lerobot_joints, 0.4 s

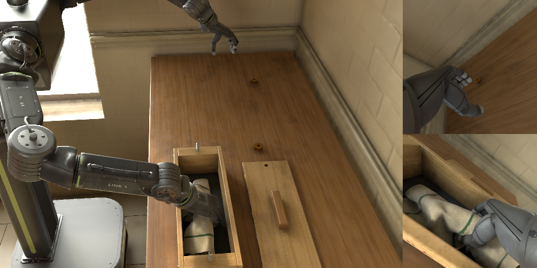R joints 52 74 -69 77 94 -38 -3, 535 -469 31, -5 16 -99, 100 4 -4, 30, tips 13 15 104, 18 61 106, 3 54 104, -10 55 102, -23 53 92. L joints 98 34 -106 81 63 -61 67, 662 181 163, 0 1 -100, -99 -17 0, 57, tips 13 -4 104, 18 -74 105, 3 -74 105, -11 -75 102, -24 -76 91. Torso joints 742. Base. Camera 474 -1210 893, 6 78 -62, 100 -8 0
{"right_j1.pos": 52.1, "right_j2.pos": 73.5, "right_j3.pos": -69.2, "right_j4.pos": 77.3, "right_j5.pos": 94.4, "right_j6.pos": -37.6, "right_j7.pos": -2.6, "right_grip.pos": 37, "right_thumb_x.pos": 13.3, "right_thumb_y.pos": 14.6, "right_thumb_z.pos": 103.8, "right_index_x.pos": 17.9, "right_index_y.pos": 60.9, "right_index_z.pos": 105.6, "right_middle_x.pos": 2.9, "right_middle_y.pos": 53.7, "right_middle_z.pos": 104.4, "right_ring_x.pos": -10.4, "right_ring_y.pos": 55.0, "right_ring_z.pos": 102.2, "right_little_x.pos": -23.5, "right_little_y.pos": 52.6, "right_little_z.pos": 91.5, "left_j1.pos": 97.6, "left_j2.pos": 34.4, "left_j3.pos": -106.0, "left_j4.pos": 81.3, "left_j5.pos": 63.3, "left_j6.pos": -61.0, "left_j7.pos": 67.1, "left_grip.pos": 71, "left_thumb_x.pos": 12.7, "left_thumb_y.pos": -4.3, "left_thumb_z.pos": 104.1, "left_index_x.pos": 17.9, "left_index_y.pos": -74.5, "left_index_z.pos": 105.1, "left_middle_x.pos": 3.3, "left_middle_y.pos": -74.2, "left_middle_z.pos": 105.1, "left_ring_x.pos": -10.9, "left_ring_y.pos": -74.8, "left_ring_z.pos": 102.5, "left_little_x.pos": -23.5, "left_little_y.pos": -76.4, "left_little_z.pos": 91.1, "t1.pos": 742.4, "forward.pos": 0.0, "left.pos": 0.0, "turn_left.pos": 0.0}

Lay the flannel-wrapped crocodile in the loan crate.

{"right_j1.pos": 52.3, "right_j2.pos": 73.6, "right_j3.pos": -69.6, "right_j4.pos": 77.8, "right_j5.pos": 93.1, "right_j6.pos": -38.6, "right_j7.pos": -1.3, "right_grip.pos": 19, "right_thumb_x.pos": 13.2, "right_thumb_y.pos": 28.0, "right_thumb_z.pos": 102.1, "right_index_x.pos": 17.0, "right_index_y.pos": 49.8, "right_index_z.pos": 103.9, "right_middle_x.pos": 3.1, "right_middle_y.pos": 51.2, "right_middle_z.pos": 103.5, "right_ring_x.pos": -10.7, "right_ring_y.pos": 53.6, "right_ring_z.pos": 102.1, "right_little_x.pos": -23.4, "right_little_y.pos": 52.3, "right_little_z.pos": 91.5, "left_j1.pos": 97.6, "left_j2.pos": 34.4, "left_j3.pos": -106.0, "left_j4.pos": 81.4, "left_j5.pos": 63.3, "left_j6.pos": -61.0, "left_j7.pos": 67.1, "left_grip.pos": 72, "left_thumb_x.pos": 12.8, "left_thumb_y.pos": -4.3, "left_thumb_z.pos": 104.1, "left_index_x.pos": 18.0, "left_index_y.pos": -74.6, "left_index_z.pos": 104.7, "left_middle_x.pos": 3.3, "left_middle_y.pos": -74.3, "left_middle_z.pos": 105.1, "left_ring_x.pos": -10.9, "left_ring_y.pos": -74.8, "left_ring_z.pos": 102.4, "left_little_x.pos": -23.3, "left_little_y.pos": -75.6, "left_little_z.pos": 92.0, "t1.pos": 742.4, "forward.pos": 0.0, "left.pos": -0.1, "turn_left.pos": 0.0}
